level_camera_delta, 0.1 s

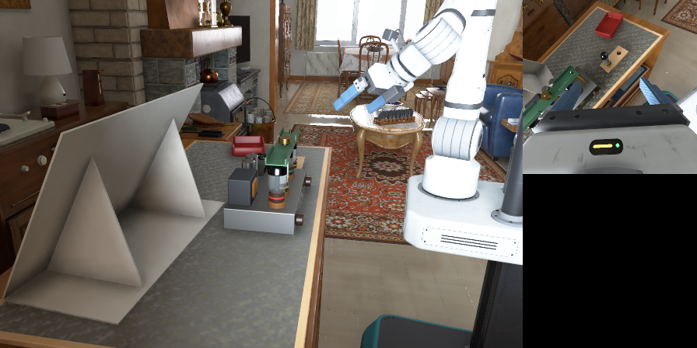R 221 193 986, -55 67 50, 78 18 60, 110. Camera 1333, 0 34 94, 100 0 0

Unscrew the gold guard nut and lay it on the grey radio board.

R483495489470532516500
